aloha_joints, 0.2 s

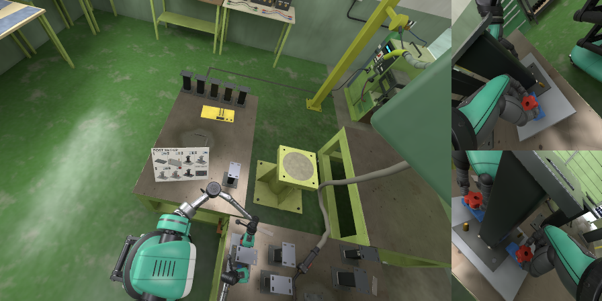R joints 107 26 -88 107 51 -76 69, 567 40 65, 0 0 -100, 96 27 0, 16, tips 8 25 123, 17 67 125, 6 45 63, -10 43 56, -22 42 51. L joints 119 58 -102 89 129 -69 -71, 568 211 65, -1 0 -100, 4 100 0, 19, tips 24 -23 124, 14 -70 125, 7 -44 66, -9 -41 58, -21 -39 53. Torso joints 78. Base. Camera 278 17 1475, 3 54 -84, 98 16 14
[2.071, 1.018, -1.780, 1.557, 2.247, -1.202, -1.231, 0.20, 0.024, -0.023, 0.124, 0.014, -0.070, 0.125, 0.007, -0.044, 0.066, -0.009, -0.041, 0.058, -0.021, -0.039, 0.053, 1.861, 0.455, -1.530, 1.871, 0.893, -1.333, 1.207, 0.16, 0.008, 0.025, 0.123, 0.017, 0.067, 0.125, 0.006, 0.045, 0.063, -0.010, 0.043, 0.056, -0.022, 0.042, 0.051, 0.078, 0.000, 0.000, 0.000]

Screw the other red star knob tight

[2.047, 0.961, -1.755, 1.475, 2.270, -1.301, -1.370, 0.00, 0.017, -0.060, 0.110, 0.021, -0.032, 0.108, 0.007, -0.044, 0.063, -0.010, -0.041, 0.057, -0.021, -0.040, 0.052, 1.860, 0.451, -1.530, 1.863, 0.893, -1.344, 1.218, 0.01, 0.029, 0.066, 0.105, 0.022, 0.031, 0.109, 0.006, 0.045, 0.063, -0.010, 0.043, 0.056, -0.021, 0.041, 0.051, 0.078, 0.000, 0.000, 0.000]
